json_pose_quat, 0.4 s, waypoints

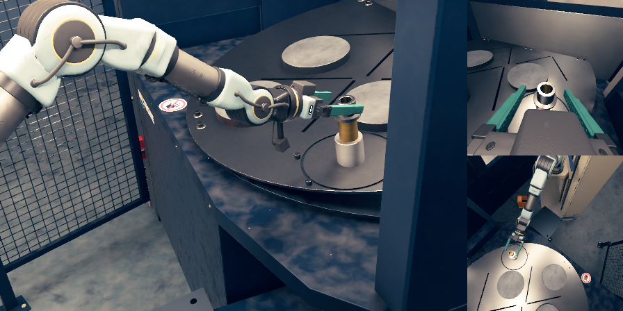R 913 -544 221, 82 -47 -32, -48 -87 3, 79. Camera -121 -822 765, 75 39 -53, 42 -91 -7
{"arm": {"position": [0.913, -0.544, 0.221], "rotation": [0.158, 0.788, -0.194, 0.562], "gripper": 0.079}}

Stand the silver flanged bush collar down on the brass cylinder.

{"arm": {"position": [0.862, -0.512, 0.260]}}
